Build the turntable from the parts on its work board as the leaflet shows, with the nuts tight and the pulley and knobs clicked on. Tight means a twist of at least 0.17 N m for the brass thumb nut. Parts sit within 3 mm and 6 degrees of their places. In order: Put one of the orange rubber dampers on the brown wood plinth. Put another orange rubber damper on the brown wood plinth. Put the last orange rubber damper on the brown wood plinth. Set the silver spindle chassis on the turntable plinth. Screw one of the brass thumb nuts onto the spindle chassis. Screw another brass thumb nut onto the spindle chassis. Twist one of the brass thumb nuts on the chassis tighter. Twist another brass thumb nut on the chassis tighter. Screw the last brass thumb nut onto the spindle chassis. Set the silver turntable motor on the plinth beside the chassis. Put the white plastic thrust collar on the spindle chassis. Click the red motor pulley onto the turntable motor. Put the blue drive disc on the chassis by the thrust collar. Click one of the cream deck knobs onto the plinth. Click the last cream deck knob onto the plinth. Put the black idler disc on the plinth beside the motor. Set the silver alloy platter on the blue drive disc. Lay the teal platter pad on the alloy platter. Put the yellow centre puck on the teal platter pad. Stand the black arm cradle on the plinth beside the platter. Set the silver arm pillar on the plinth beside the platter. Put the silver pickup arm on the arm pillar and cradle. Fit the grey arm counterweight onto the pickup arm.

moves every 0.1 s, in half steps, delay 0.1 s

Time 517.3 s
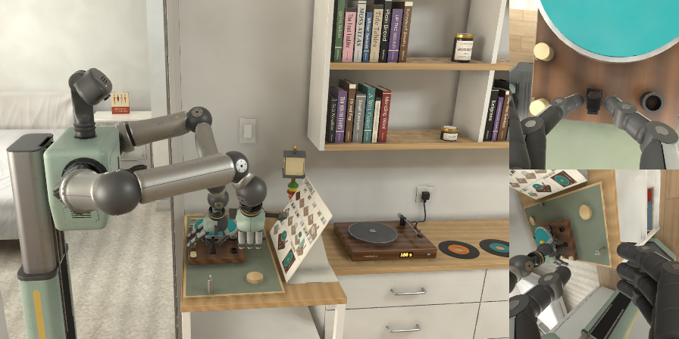C518 R502654570499579561502561421050t500465645i523533647m500533647r477533646e430596497 L467716676489592537599506514021t500520645i523405635m500481647r477403634e451602700

Li500496497r500496496
Li500496496
Li500496496
hold
L496486495t500502500m500498500e498488491
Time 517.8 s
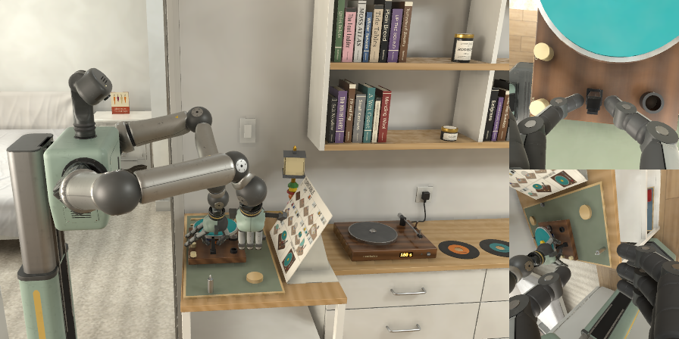C518 R502654570499579561502561421050t500465645i523533647m500533647r477533646e430596497 L467716676489592537599506514021t500520645i523402633m500481647r477398629e451602700

L496464485e494468487
L496456457496488495500t500502500e493458469
L499470419490468488500e500478462
L503488392483450483500e506508469
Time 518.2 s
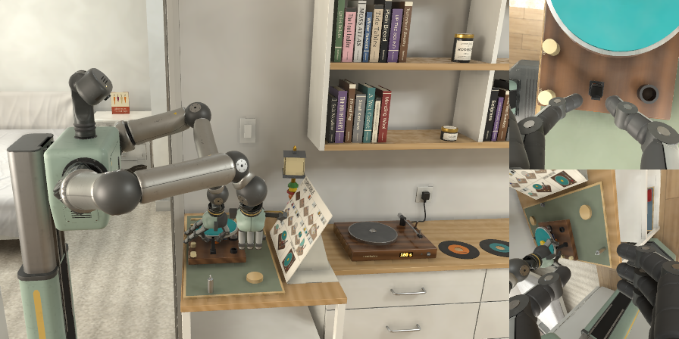C518 R502654570499579561502561421050t500465645i523533647m500533647r477533646e430596497 L467710671489593536598505518025t500522645i523402633m500479647r477398629e450596697

L504498384479440481500e509524483
L502500383475438482500
L499498380471436483500
L497498384470442485500
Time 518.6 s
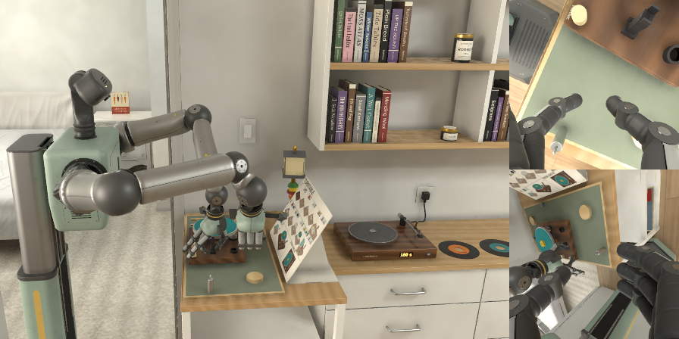C518 R502654570499579561502561421050t500465645i523533647m500533647r477533646e430596497 L468709646491598518583497556025t500523645i523402633m500479647r477398629e451599692

L498500394473452488500
L500510420481468492500
L500526452489484496500
L499528480e504518486
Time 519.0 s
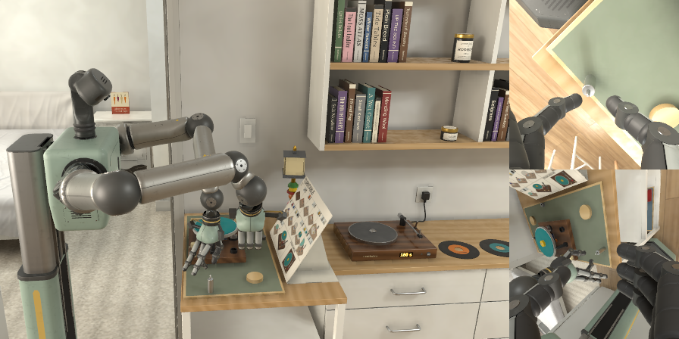C518 R502654570499579561502561421050t500465645i523533647m500533647r477533646e430596497 L468710623497600498558504581025t500523645i523402633m500479647r477398629e453607690

L498514497
hold
hold
hold
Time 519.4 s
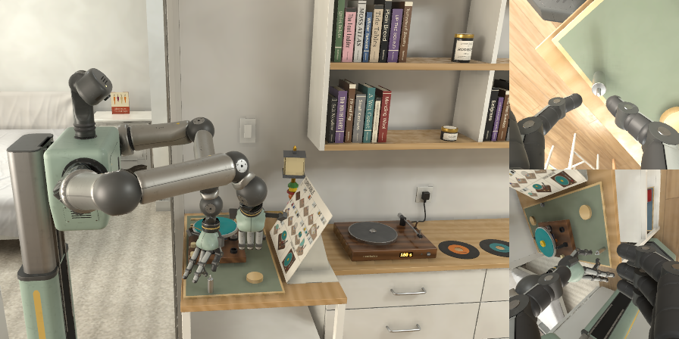C518 R502654570499579561502561421050t500465645i523533647m500533647r477533646e430596497 L468713620497600496556505582025t500523645i523402633m500479647r477398629e454609688

hold
L501522502
L502544503
L501548504
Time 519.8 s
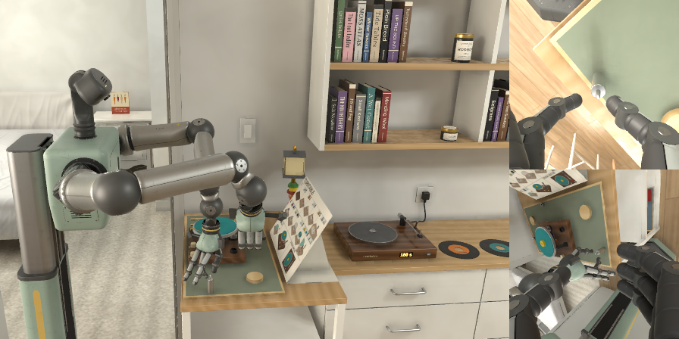C518 R502654570499579561502561421050t500465645i523533647m500533647r477533646e430596497 L468717620497600496557505582025t500523645i523402633m500479647r477398629e454610688

L499536506
L497522505
L497508502
L497502502
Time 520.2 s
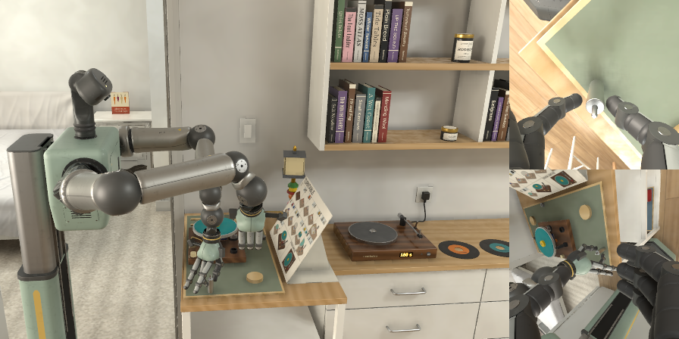C518 R502654570499579561502561421050t500465645i523533647m500533647r477533646e430596497 L469724621497600496557505582025t500523645i523402633m500479647r477398629e455616687

hold
hold
L498498501t500498500m500503500
Lt500494500m500506500
hold
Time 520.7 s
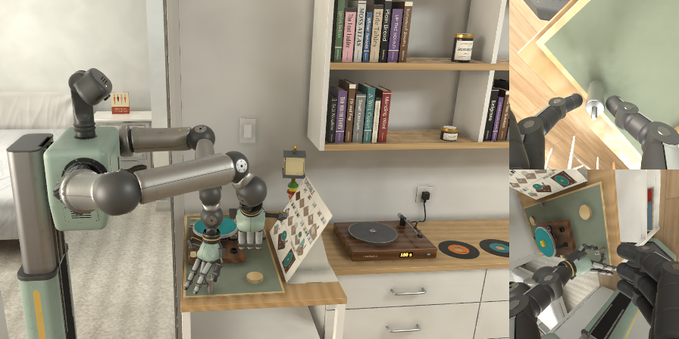C518 R502654570499579561502561421050t500465645i523533647m500533647r477533646e430596497 L469724621497600496557505582024t500522645i523402633m500480647r477398629e455616687

Lt500495500m500505500
Lt500497499m500505498r500500501
Lt500495498i500499499m500510496r500502502
Lt500494497i500503502m500511495r500506505
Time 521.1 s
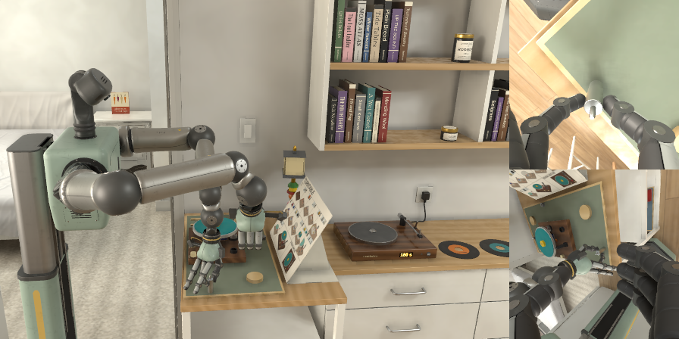C518 R502654570499579561502561421050t500465645i523533647m500533647r477533646e430596497 L469724621497600496557505582016t500518645i523402633m500484647r477397629e455616687

Lt500493497i500505504m500511496r500506505
Li500505504r500506505
Li500503502r500506505
Lr500507505
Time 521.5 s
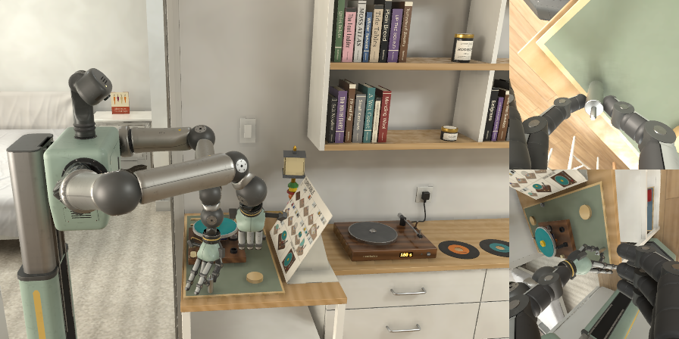C518 R502654570499579561502561421050t500465645i523533647m500533647r477533646e430596497 L469724621497600496557505582015t500518645i523409638m500485646r477404635e455616687

Li500502501r500507504
Li500503502r500507504
Li500504502r500507504
L497496502i500504502r500507504
Lr500507504
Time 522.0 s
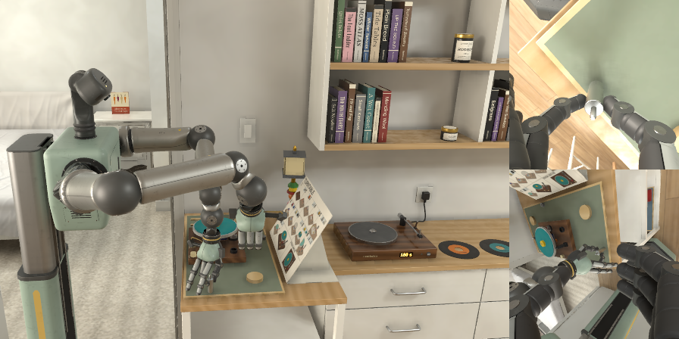C518 R502654570499579561502561421050t500465645i523533647m500533647r477533646e430596497 L469724621497600496557505582015t500518645i523413641m500485646r477413641e455616687

Li500504502r500506503
hold
Li500504502r500503501
L500486503
